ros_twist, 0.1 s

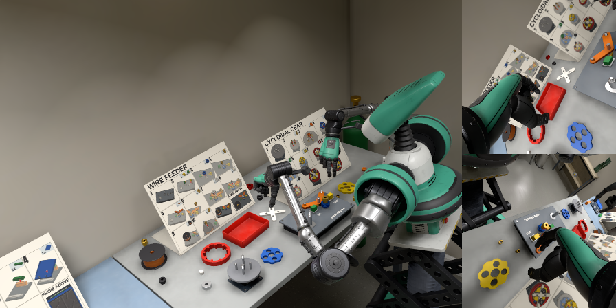R 380 -76 135, 8 -12 -99, -25 96 -13, 48, tips 15 12 125, 23 74 126, 6 75 126, -10 40 66, -21 39 59. L 454 305 206, 17 5 -98, -76 64 -10, 33, tips 15 -14 124, 15 -79 126, 7 -44 74, -10 -41 66, -21 -39 59. Base. Camera -352 1464 1169, 56 -68 -48, -81 -58 -12

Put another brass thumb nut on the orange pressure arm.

right_twist: {linear: {x: -0.010, y: -0.170, z: 0.003}, angular: {x: -0.12, y: -0.20, z: -0.37}}
right_gripper: {position: 0.045}
right_thumb: {thumb_x: -0.002, thumb_y: -0.010, thumb_z: -0.004}
right_index: {index_x: 0.000, index_y: -0.012, index_z: -0.005}
right_middle: {middle_x: 0.000, middle_y: -0.011, middle_z: -0.005}
right_ring: {ring_x: 0.000, ring_y: 0.000, ring_z: 0.000}
right_little: {little_x: 0.000, little_y: 0.000, little_z: 0.000}
left_twist: {linear: {x: 0.000, y: 0.000, z: 0.000}, angular: {x: 0.00, y: 0.00, z: 0.00}}
left_gripper: {position: 0.033}
left_thumb: {thumb_x: 0.000, thumb_y: 0.000, thumb_z: 0.000}
left_index: {index_x: 0.000, index_y: 0.000, index_z: 0.000}
left_middle: {middle_x: 0.000, middle_y: 0.000, middle_z: 0.000}
left_ring: {ring_x: 0.000, ring_y: 0.000, ring_z: 0.000}
left_little: {little_x: 0.000, little_y: 0.000, little_z: 0.000}
cmd_vel: {linear: {x: 0.000, y: 0.000}, angular: {z: 0.00}}
